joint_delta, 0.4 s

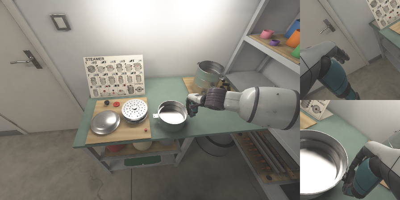R joints 80 72 -85 122 33 -56 69, 612 -322 85, 0 0 -100, 100 -2 0, 28, tips 21 24 153, 22 90 154, 9 56 79. L joints -41 70 65 111 80 -59 3, 498 665 263, 0 0 -100, -100 0 0, 119, tips 21 14 152, 30 -130 154, 6 -130 154. Torso joints 496. Base. Head -8 47. Camera 183 -11 683, 68 -9 -73, -14 -99 0

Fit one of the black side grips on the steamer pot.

R501500501501504499497503t500497500i499502500m500499501 L500500501500500499500500 B500500500
